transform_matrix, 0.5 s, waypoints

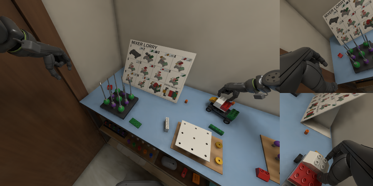R 518 -455 93, -1 2 -100, 80 59 0, 19, tips 12 17 104, 12 60 105, 5 38 53, -9 36 47, -18 35 43. L 451 268 306, -1 1 -100, -98 17 1, 28, tips 12 -11 104, 12 -68 105, 5 -36 62, -8 -33 55, -18 -32 50. Base. Head 0 46. Camera 134 -1 527, 70 0 -72, 0 -100 0
right matrix: -0.594 0.805 -0.007 0.518 0.804 0.594 0.016 -0.455 0.017 0.004 -1.000 0.093; gripper: 0.019; thumb: 0.012 0.017 0.104; index: 0.012 0.060 0.105; middle: 0.005 0.038 0.053; ring: -0.009 0.036 0.047; little: -0.018 0.035 0.043
left matrix: -0.175 -0.985 -0.006 0.451 -0.985 0.175 0.011 0.268 -0.010 0.008 -1.000 0.306; gripper: 0.028; thumb: 0.012 -0.011 0.104; index: 0.012 -0.068 0.105; middle: 0.005 -0.036 0.062; ring: -0.008 -0.033 0.055; little: -0.018 -0.032 0.050
base: 0.000 0.000 0.000
head: -0.001 0.799

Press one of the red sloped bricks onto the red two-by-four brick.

right matrix: -0.543 0.840 -0.005 0.507 0.840 0.543 0.018 -0.451 0.018 0.006 -1.000 0.135; gripper: 0.030; thumb: 0.012 0.009 0.104; index: 0.013 0.069 0.105; middle: 0.005 0.036 0.060; ring: -0.009 0.034 0.053; little: -0.018 0.033 0.048
left matrix: -0.175 -0.985 -0.005 0.451 -0.985 0.175 0.011 0.269 -0.010 0.007 -1.000 0.307; index: 0.013 -0.068 0.105; ring: -0.009 -0.033 0.055; little: -0.018 -0.032 0.049
